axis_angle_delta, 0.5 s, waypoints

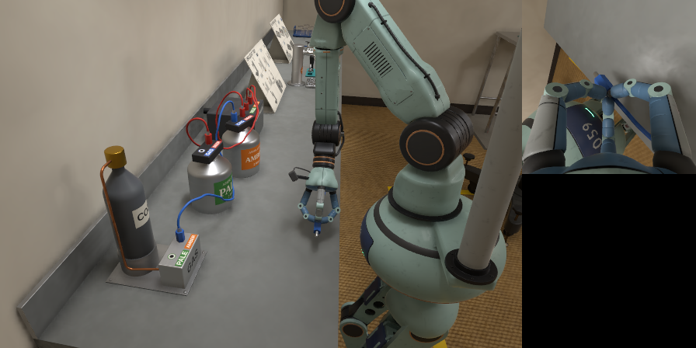R 224 5 888, -1 65 -76, 2 -76 -65, 9, tips 0 -13 130, 11 5 131, -11 5 132. Base. Camera 228 778 1516, 16 -83 -53, -98 -20 1

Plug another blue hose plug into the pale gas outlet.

position: 0.0 0.0 1.1; rotation: 0.84 0.53 0.13 0.2; gripper: 0.0; thumb: 0.0 0.4 -0.2; index: -1.2 -0.5 -0.8; middle: 1.3 -0.5 -0.9
base: 0.0 0.0 0.0
